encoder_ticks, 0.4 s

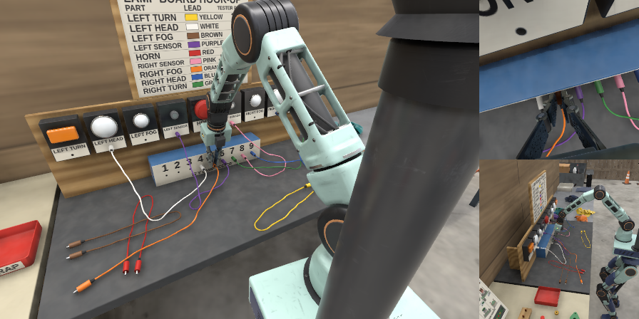R joints -19 39 -12 93 13 30 -8, 645 103 60, 32 4 -95, 13 -99 0, 12. Torso joints 360. Base. Camera -158 268 558, 81 -28 -52, -33 -94 -1
1837,2493,1910,3112,2201,2389,1959,12,360,0,0,2048

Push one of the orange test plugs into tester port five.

1844,2479,1924,3154,2208,2317,1941,0,360,0,0,2048
